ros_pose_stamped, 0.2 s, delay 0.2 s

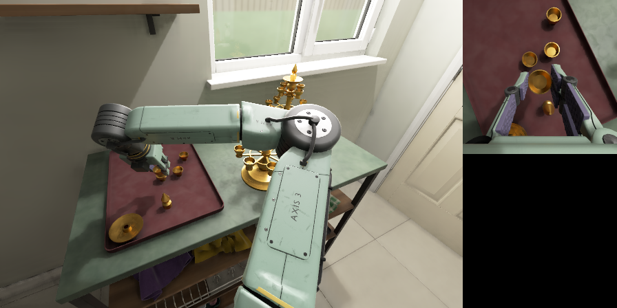R 693 224 116, 49 0 -87, 1 -100 0, 35. Base. Camera 242 -1 522, 79 -1 -62, -1 -100 0
pose: {position: {x: 0.6926, y: 0.2240, z: 0.1160}, orientation: {x: -0.968, y: -0.006, z: -0.251, w: 0.001}}
gripper: {position: 0.0349}
base: {forward: 0.0000, left: 0.0000, turn_left: 0.000}

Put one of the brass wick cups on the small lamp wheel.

pose: {position: {x: 0.7365, y: 0.1606, z: 0.1494}, orientation: {x: -0.968, y: 0.021, z: -0.250, w: -0.005}}
gripper: {position: 0.0273}
base: {forward: 0.0000, left: 0.0001, turn_left: 0.000}
